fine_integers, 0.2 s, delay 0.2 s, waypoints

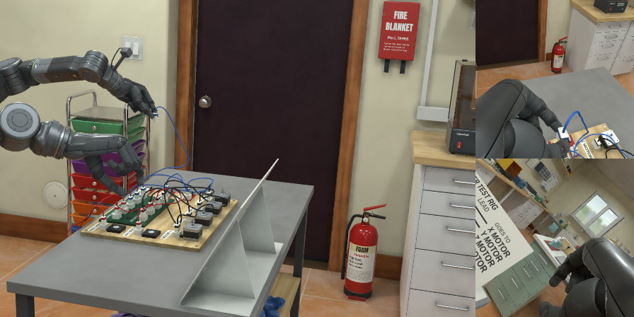R 596 -350 1151, 55 0 -84, 81 26 53, 10, tips 15 29 124, 15 65 125, 6 43 74, -10 40 66, -21 39 59. L 609 399 1143, 61 -24 -76, -37 -93 1, 3, tips 16 -34 124, 16 -59 126, 7 -44 68, -10 -41 60, -21 -40 54. Base. Camera 672 -1474 1498, 10 96 -25, 99 -9 5
59576,-35045,115142,16117,20928,4770,1041,1498,2887,12399,1490,6543,12518,644,4314,7392,-997,3984,6618,-2146,3909,5937,60885,39911,114337,27735,-5242,10313,306,1569,-3355,12410,1562,-5947,12612,680,-4375,6759,-981,-4150,6018,-2106,-4010,5411,0,0,0

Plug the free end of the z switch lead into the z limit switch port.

59558,-35244,115142,16231,21003,4835,1040,1502,2801,12397,1497,6582,12520,635,4326,7416,-999,3988,6597,-2090,3937,5854,60866,39712,114337,27759,-5261,10304,0,1598,-3923,12248,1653,-5415,12515,674,-4379,6692,-989,-4150,6037,-2111,-4095,5272,-423,726,460
